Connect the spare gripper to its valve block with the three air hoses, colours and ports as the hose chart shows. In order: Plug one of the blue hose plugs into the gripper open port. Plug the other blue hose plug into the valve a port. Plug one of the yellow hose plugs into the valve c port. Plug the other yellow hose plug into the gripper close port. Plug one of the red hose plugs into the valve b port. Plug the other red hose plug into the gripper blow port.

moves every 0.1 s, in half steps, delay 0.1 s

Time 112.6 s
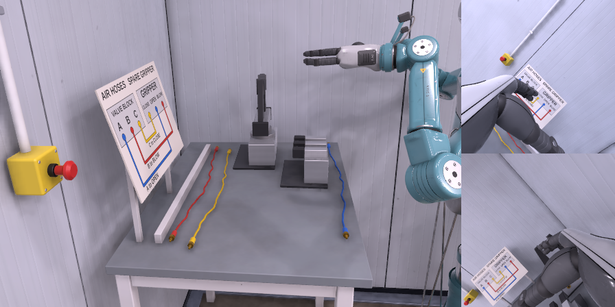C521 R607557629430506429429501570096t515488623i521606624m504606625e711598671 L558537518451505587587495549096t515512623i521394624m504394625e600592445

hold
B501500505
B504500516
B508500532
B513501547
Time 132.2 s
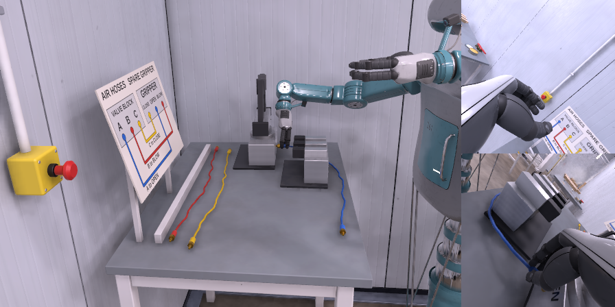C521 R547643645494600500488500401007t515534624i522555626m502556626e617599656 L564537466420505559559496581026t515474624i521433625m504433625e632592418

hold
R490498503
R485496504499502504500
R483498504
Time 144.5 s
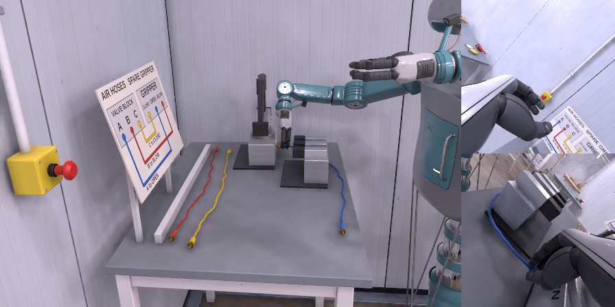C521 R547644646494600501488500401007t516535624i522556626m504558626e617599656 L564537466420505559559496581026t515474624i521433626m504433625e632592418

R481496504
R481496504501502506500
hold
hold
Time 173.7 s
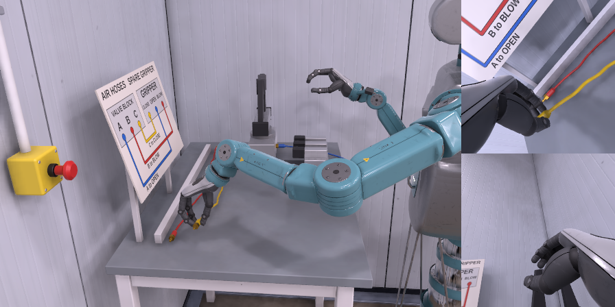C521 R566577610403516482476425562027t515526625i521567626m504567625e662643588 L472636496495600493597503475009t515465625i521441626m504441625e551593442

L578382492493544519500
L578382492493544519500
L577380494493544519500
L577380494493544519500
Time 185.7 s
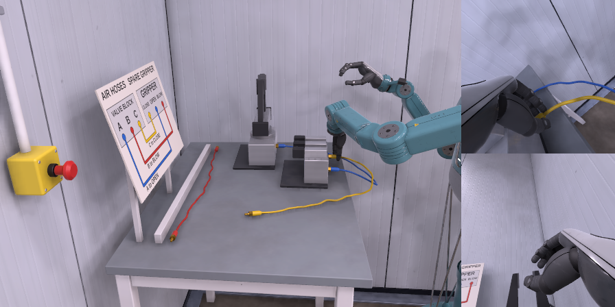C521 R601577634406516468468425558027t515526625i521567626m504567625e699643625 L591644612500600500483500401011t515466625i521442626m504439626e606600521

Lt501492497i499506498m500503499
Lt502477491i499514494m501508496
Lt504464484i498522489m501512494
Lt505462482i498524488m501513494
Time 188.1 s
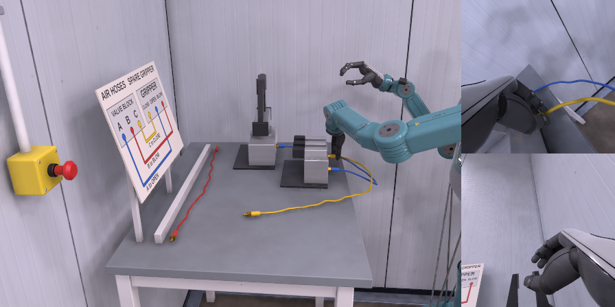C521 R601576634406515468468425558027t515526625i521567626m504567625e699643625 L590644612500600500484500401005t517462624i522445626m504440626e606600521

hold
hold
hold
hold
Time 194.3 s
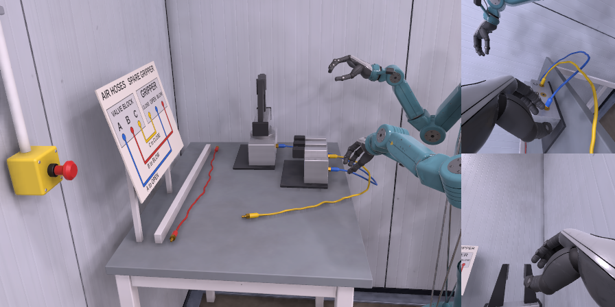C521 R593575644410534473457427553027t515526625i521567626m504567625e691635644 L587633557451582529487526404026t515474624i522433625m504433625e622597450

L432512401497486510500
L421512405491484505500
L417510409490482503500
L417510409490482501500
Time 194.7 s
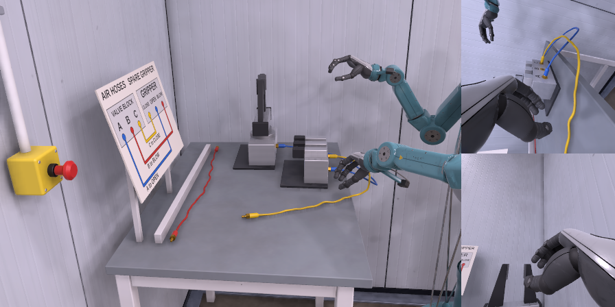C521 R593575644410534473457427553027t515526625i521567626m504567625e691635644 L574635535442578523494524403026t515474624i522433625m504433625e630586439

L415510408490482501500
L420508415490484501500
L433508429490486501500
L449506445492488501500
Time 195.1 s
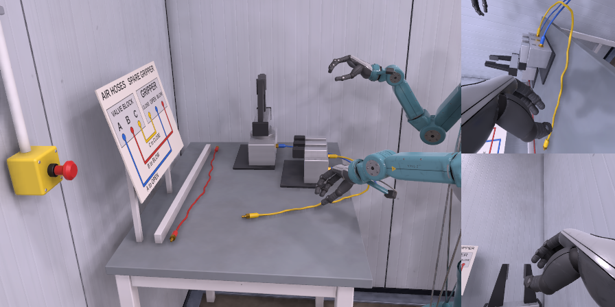C521 R593575644410534473457427553027t515526625i521567626m504567625e691635644 L557637517439579510506517402026t515474624i522433625m504433625e632581437

L466504463494492499500
L480502479
hold
L498500498500498502500
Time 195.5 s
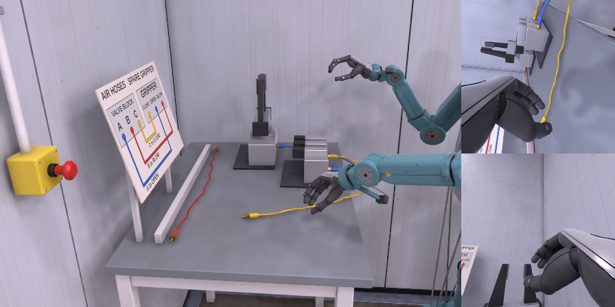C521 R593575644410534473457427553027t515526625i521567626m504567625e691635644 L549638508439579503512513402026t515474624i522433625m504433625e631581437

hold
L500502500500500500500
hold
L500500500
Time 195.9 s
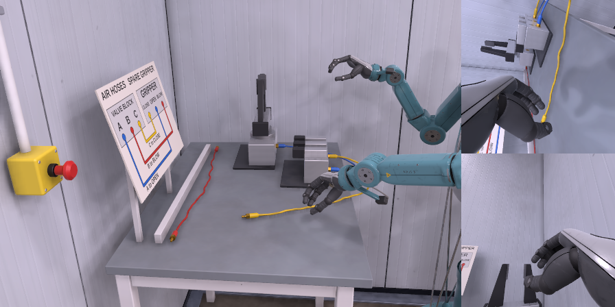C521 R593575644410534473457427553027t515526625i521567626m504567625e691635644 L549638507438579503512513402026t515474624i522433625m504433625e631581437

hold
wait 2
R498500498
hold
hold
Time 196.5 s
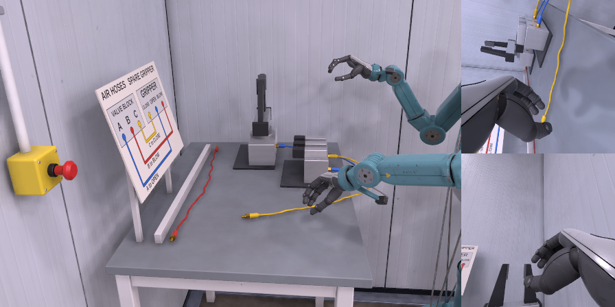C521 R593575644410534473457427553027t515526625i521567626m504567625e691635644 L549638507439579503512513402026t515474624i522433625m504433625e631581437

hold
B504500500
B514497500
R496502501 B529493500
B542489500
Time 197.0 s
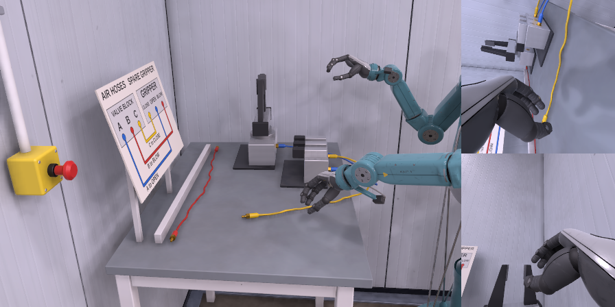C521 R590574645410533473457427553027t515526625i521567626m504567625e688635645 L546638509438579503512513402026t515474624i522433625m504433625e629581439

B551487501
B555486501
B553486500
B546488500
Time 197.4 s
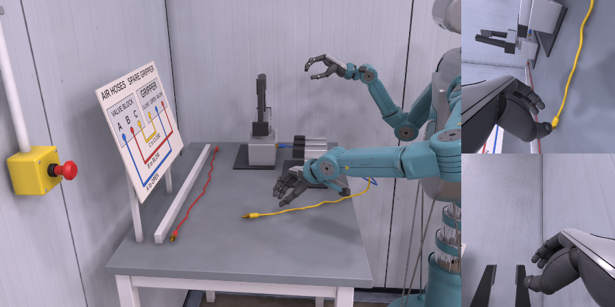C521 R570575659410534473457427553027t515526625i521567626m504567625e671635657 L527638522439579503512513402026t515474624i522433625m504433625e611581451

B534491500
B520495500
hold
hold
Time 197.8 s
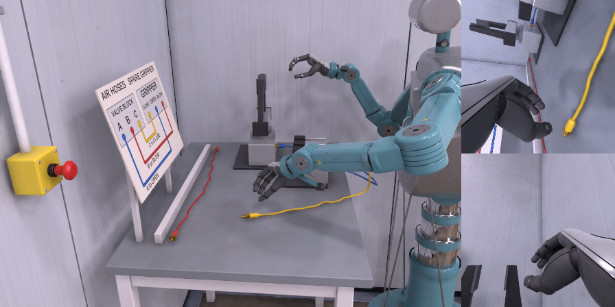C521 R559575667410534472456427553027t515526625i521567626m504567625e657635667 L515638530439579503512513402026t515474624i522433625m504433625e598581460

hold
hold
hold
hold
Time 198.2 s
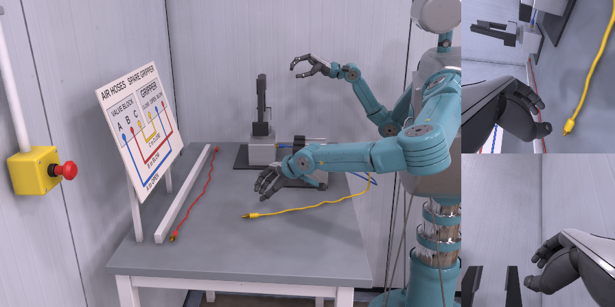C521 R560575666410534473457427553027t515526625i521567626m504567625e657635666 L516638530439579503512513402026t515474624i522433625m504433625e598581460

hold
L496504499499500494500
L492508499498500486500
L486514498495500473500
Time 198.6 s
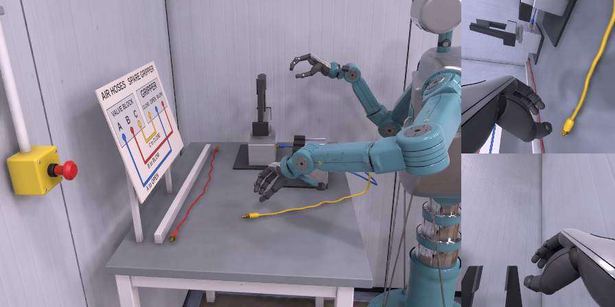C521 R560575666410534473457427553027t515526625i521567626m504567625e657635666 L515639530441581502513512402026t515474624i522433625m504433625e598581460

L480520495495498461500
L476524497494498453500
L474528497494498449500
L476528497494500451500
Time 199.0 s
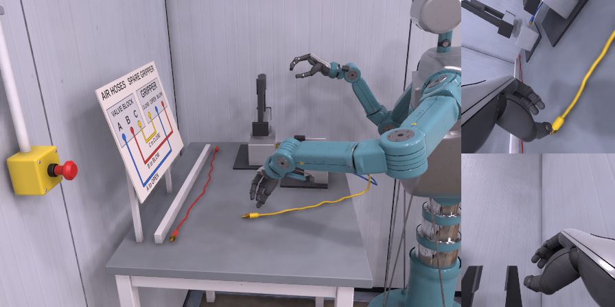C521 R560575666410534473457427553027t515526625i521567626m504567625e657635666 L512644529466594499516504401026t515474624i522433625m504433625e591586467

L480530497495500457500
L488534498496500471500
L494534497496498483500t500498500i500502500m500502500
L496528498t501496500i499502500
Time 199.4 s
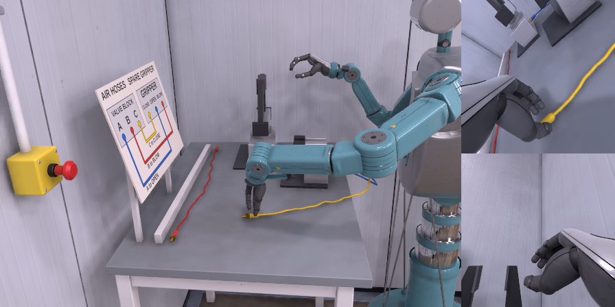C521 R559575666410534473457427553027t515526625i521567626m504567625e657635666 L510651528492600496516498401026t515474624i522433625m504433625e580591480

L498518498t500498500
L500510500t500496500i500505500m500505500
L500504500500500500500t500496500m500505500
Li500505500m500505500
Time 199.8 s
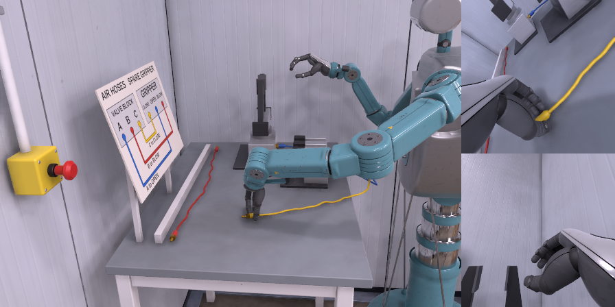C521 R560575666410534473457427553027t515526625i521567626m504567625e657635666 L510654528493600496517497401019t515470624i521437625m504437625e579592482

Lt500496500i500505500m500505500
Lt500496500i500505500m500505500
Lt500501500i500506500m500503500
Lt500497499i500503499m500501499
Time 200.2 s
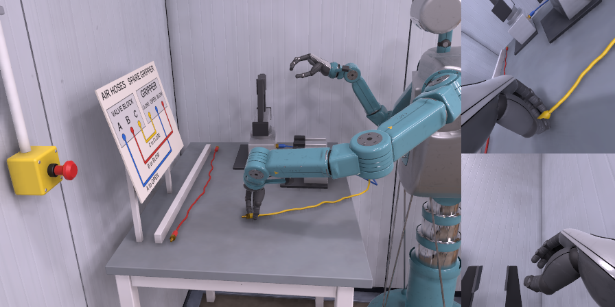C521 R560575666410534473457427553027t515526625i521567626m504567625e657635666 L510654528494600496516497401012t515468625i521441626m504441626e579592483

Lt501490497i499505497m500502498
Lt502483495i499507497m500504498
Lt502483495i499509497
Lm501505498
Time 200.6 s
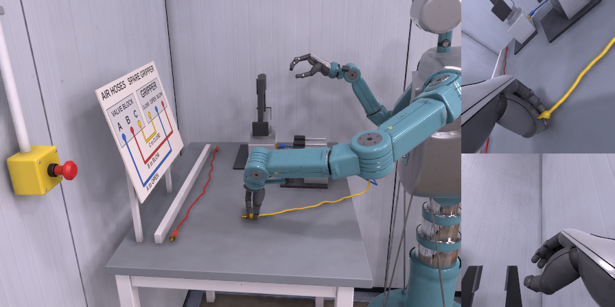C521 R560575666410534473457427553027t515526625i521567626m504567625e657635666 L510654528494600496517497401010t515466624i521442625m504442625e579592483

Lt501485495
Li500510496
hold
hold
L500492500
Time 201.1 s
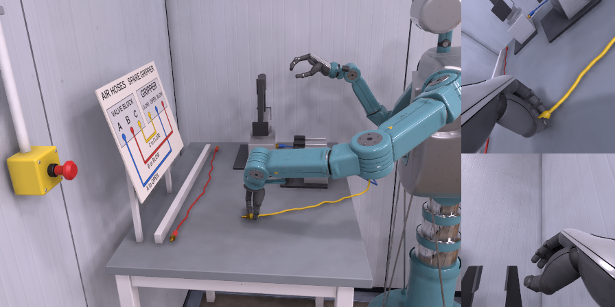C521 R560575666410534473457427553027t515526625i521567626m504567625e657635666 L510654528494600496517497401009t515466624i521442625m504442625e579592483

L502482502
L509460509501502504500
L520440517503504510500
L533418526506506517500e527460449
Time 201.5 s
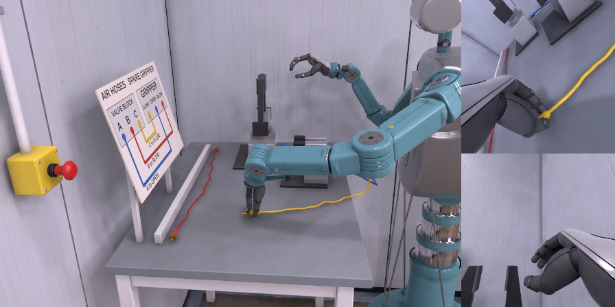C521 R559575666410534473457427553027t515526625i521567626m504567625e657635666 L510650529493600496516497401009t515466624i521442625m505442625e579591481

L546404536507508521500e535458444
L557396546509510525500e539460447
L562392550510512530500
L562390552512514530500
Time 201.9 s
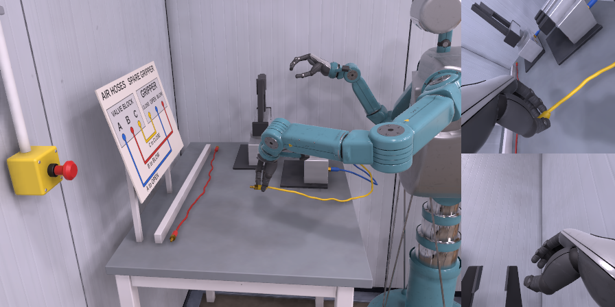C521 R559575666410534473457427553027t515526625i521567626m504567625e657635666 L518631536478597501511503401009t515466624i521442625m505442625e586583470

L564392553512514530500
L564392553510514530500
L564392555510514530500
L563400561511512526500
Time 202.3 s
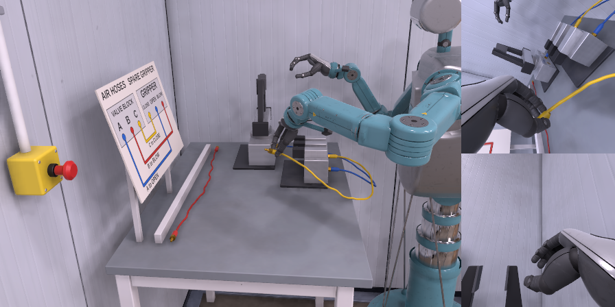C521 R559575666410534473457427553027t515526625i521567626m504567625e657635666 L531608547457590511500512401009t515466624i521442625m505442625e593576463

L562412568512512520500
L560426580511512509500
L561440591510510501500e448496546
L561454603511510493500e435498564
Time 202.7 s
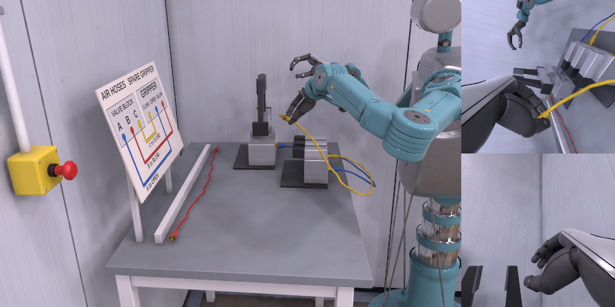C521 R560575666410534473457427553027t515526625i521567626m504567625e657635666 L543589562446581521489518402009t515466624i521442625m505442625e590574465

L560462611512510487500e429498580
L560466615512510485500
L560468615510510485500
L562468615510510485500
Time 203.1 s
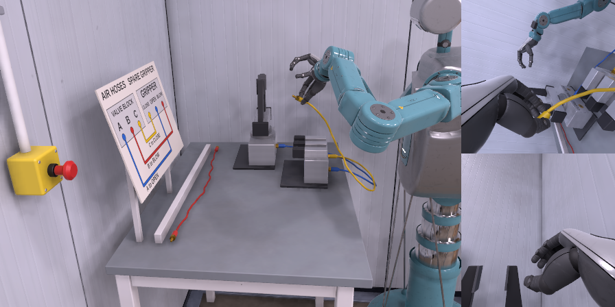C521 R559575666410534473457427553027t515526625i521567626m504567625e657635666 L556581584453583531484526405009t515466624i521442625m505442625e576574481

L562468615512510485500
L560470615512510485500
L556478612510508485500
L543498604506508487500t503485495i499509497e483496599
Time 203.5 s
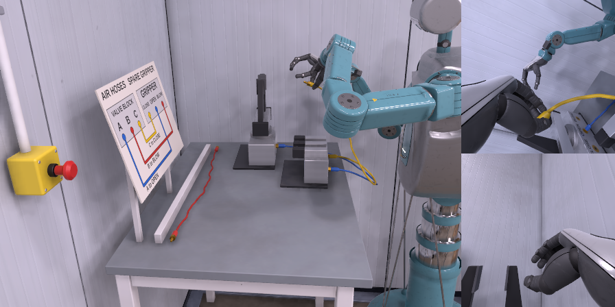C521 R560575666410534473457427553027t515526625i521567626m504567625e657635666 L569574608465585540481535408009t515466624i521442625m505442625e566572504

L526522594504506488500
L505556583499504490500
L490586575493502491500
L477606568489500493500
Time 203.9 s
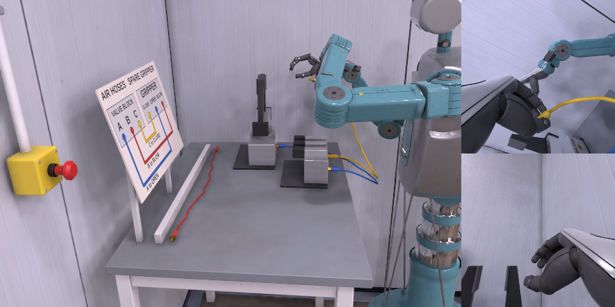C521 R560575666410534473457427553027t515526625i521567626m504567625e657635666 L576578629475587542481538410009t516466624i521442625m505442625e563573523

L468612560487500492500
L456608547485498494500
L444598531480498497500
L426580511475496503500
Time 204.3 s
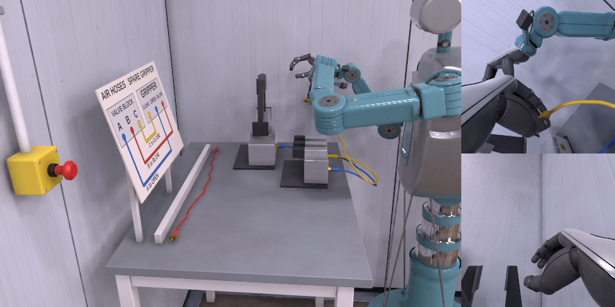C521 R560575666410534473457427553027t515526625i521567626m504567625e657635666 L570600641480592533483530406009t516466624i521442625m505442625e565582534

L414562491471494506500
L414544479471494508500
L424534476473494509500
L446520481481496508500e500478514
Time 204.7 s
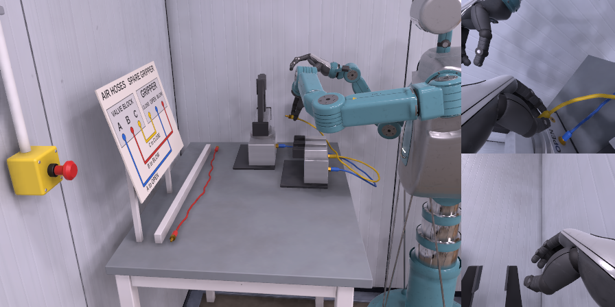C521 R559575666410534473457427553027t515526625i521567626m504567625e657635666 L554614640476596514485511402009t516466624i521442625m505442625e566582540

L465512487487496504500
L485504494
L494502497
hold
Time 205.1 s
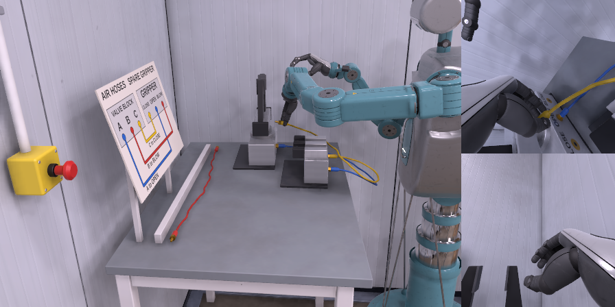C521 R560575666410534473457427553027t515526625i521567626m504567625e657635666 L546617637473596504488500401009t516466624i521442625m505442625e566579542

hold
hold
L502512500499500494500
L504530501498500488500
L508554501497500477500
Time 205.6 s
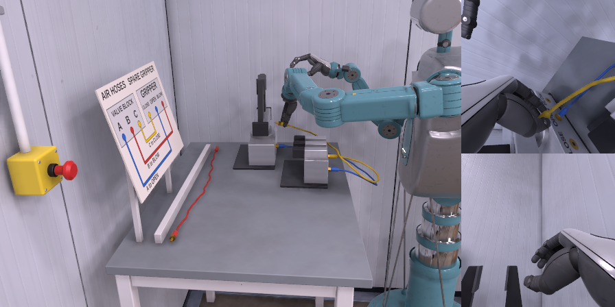C521 R560575666410534473457427553027t515526625i521567626m504567625e657635666 L546619637475597503488500401009t516466624i521442625m505442625e566579542

L510572499496500469500
L509576491498500471500
L505568480499500480500
L498554471499500490500
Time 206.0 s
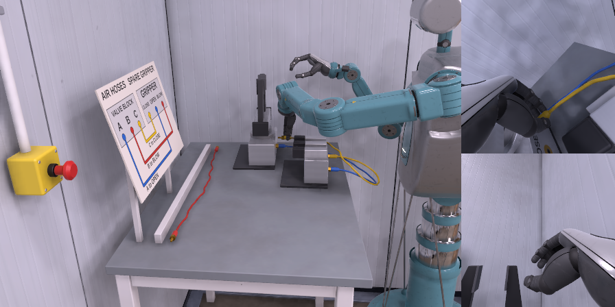C521 R559575666410534473457427553027t515526625i521567626m504567625e657635666 L548633636494600501487500401009t516466624i521442625m505442625e569587545

L494540467
L491532475
L490526483
L493518493
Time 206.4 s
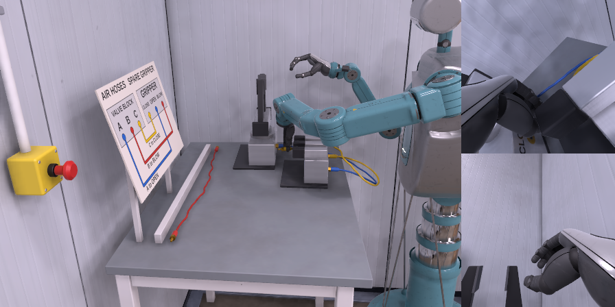C521 R560575666410534473457427553027t515526625i521567626m504567625e657635666 L547641630497600501487500401009t516466624i521442625m505442625e569592540

L492510497
hold
hold
hold
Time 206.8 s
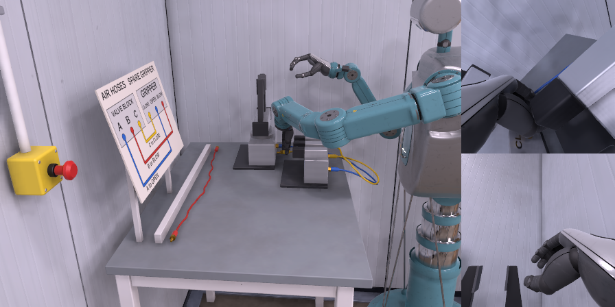C521 R560575666410534473457427553027t515526625i521567626m504567625e657635666 L546643629497600501487500401009t516466624i521442625m505442625e569594540

L498500500
L496500499
L492500501
L490500501t501485495
L492500501
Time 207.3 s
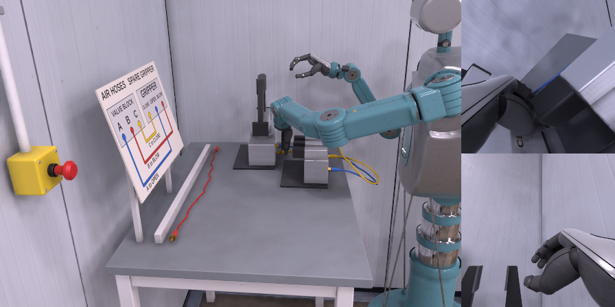C521 R560575666410534473457427553027t515526625i521567626m504567625e657635666 L545643629497600501487500401009t516466624i521442625m505442625e569594540

L496500501
hold
hold
hold
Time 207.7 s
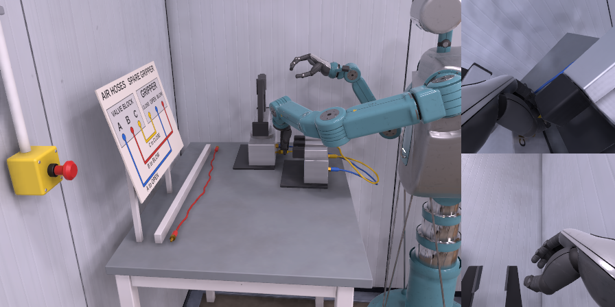C521 R560575666410534473457427553027t515526625i521567626m504567625e657635666 L544643630497600501487500401009t516466624i521442625m505442625e569593541

hold
L494502499t501483494
L492502499i499511496
L492502499500498500500t501482494
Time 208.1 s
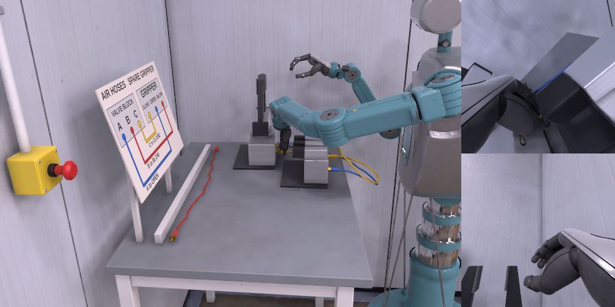C521 R560575666410534473457427553027t515526625i521567626m504567625e657635666 L544643630497600501487500401009t516466624i521442625m505442625e569593541

L490502499
L488502498
hold
hold
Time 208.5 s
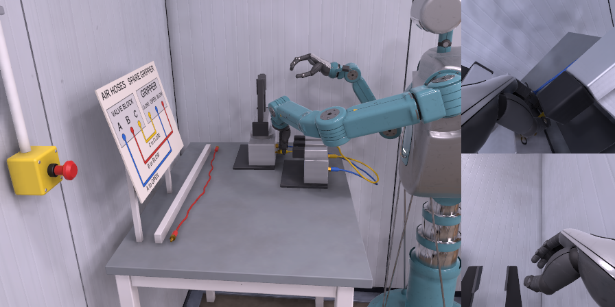C521 R560575666410534473457427553027t515526625i521567626m504567625e657635666 L543643630497600501488500401009t517465624i521441626m505442625e570593542

L490502497
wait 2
L492502499t500491497i500506498m500503499
L496502499500500500500t500501500i500501500m500501500
L500502498i500499500m500499500
L504504499t500501500i500498500m500498500
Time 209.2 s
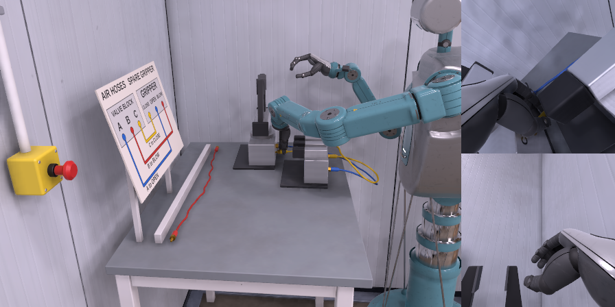C521 R560575666410534473457427553027t515526625i521567626m504567625e657635666 L543643630497600501488501401010t517466624i521441626m505442625e570593542

L510506497t500501500i500498500m500497500
L515508496t500502500i500498500m500497500
L511508495
Lt499501500i500498500
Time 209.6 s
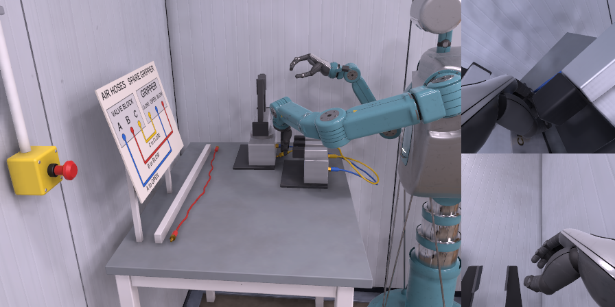C521 R559575666410534473457427553027t515526625i521567626m504567625e657635666 L545644629497600501488500401015t517468624i521438626m505439625e569594540

Lm500499500
Lt499497500i500505499m499503500
Lt499495500i500507499m500505500
Lm500505500
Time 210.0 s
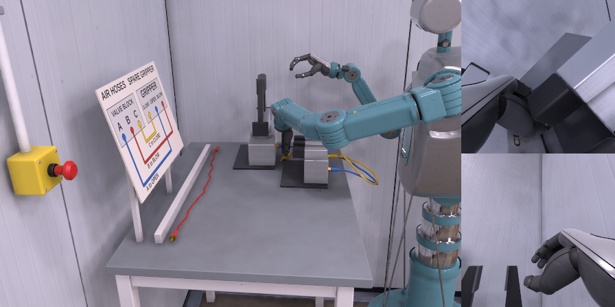C521 R560575666410534473457427553027t515526625i521567626m504567625e657635666 L545644629497600501488500401016t516469624i521437626m504438625e569595540

Lt499496500i500505500m500505500
Lt500496500i500504500m500505500
Lt500496500i500504500m500505500
Lt500496500i500505500m500505500
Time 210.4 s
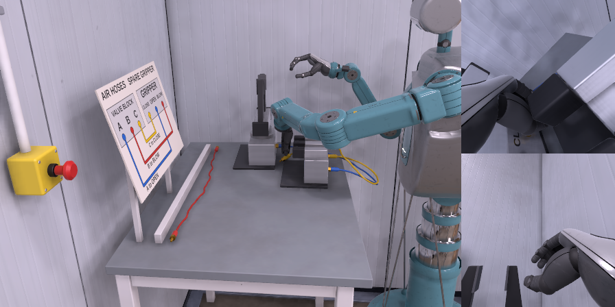C521 R560575666410534473457427553027t515526625i521567626m504567625e657635666 L545644629497600501488501401004t515463624i521444625m504444625e569595540

Lt500496500m500504500
Lt500499500i500501500m500501500
Lt500495498i499503498m500501499
Li499503498e498492502
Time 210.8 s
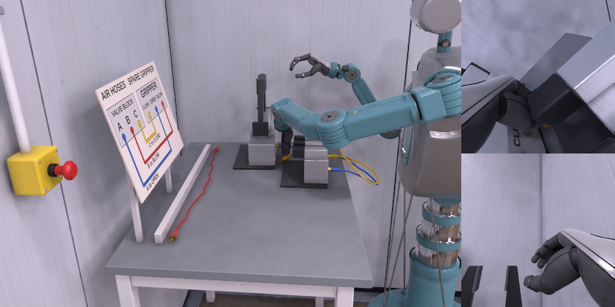C521 R560575666410534473457427553027t515526625i521567626m504567625e657635666 L545644629497600501488501401000t515460625i522448626m504449625e569595540

L496498498500500502500
L490496497499500504500t501499500i500501500m500499500
Li500502500m500500499
Lt501498500m500501500
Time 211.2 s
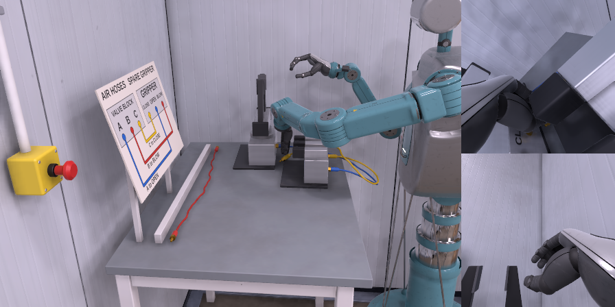C521 R560575666410534473457427553027t515526625i521567626m504567625e658635666 L545644629496600501488500401000t515458624i521448625m504449625e569593539

L500500500i500503499m500501500
hold
Lt500497499m500501500
hold
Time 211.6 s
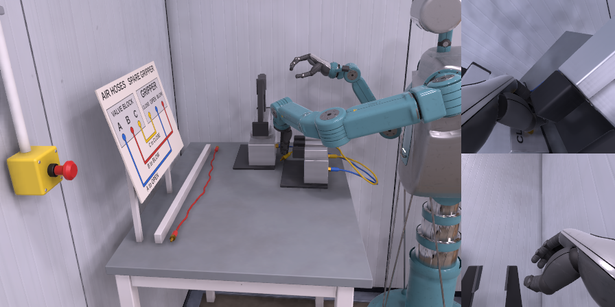C521 R560575666410534473457427553027t515526625i521567626m504567625e657635666 L544644629495600501488500401000t515459624i521448625m504449625e569593540

hold
hold
hold
hold
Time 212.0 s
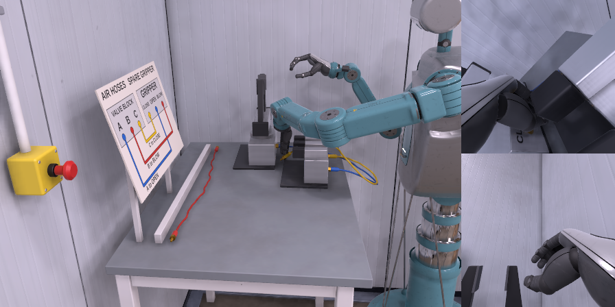C521 R560575666410534473457427553027t515526625i521567626m504567625e657635666 L544644629495600501488500401000t515459624i521448625m504450625e569593540

hold
hold
hold
hold
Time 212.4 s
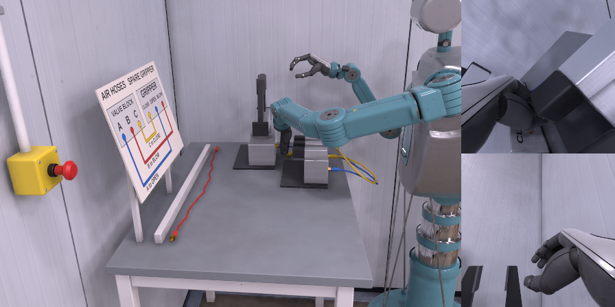C521 R560575666410534473457427553027t515526625i521567626m504567625e657635666 L544644629495600501488500401000t515459624i521448625m504450625e569593540

hold
hold
hold
L501488504t501498499i500502499m500499500
L503472508t500504500i500495500m500493500
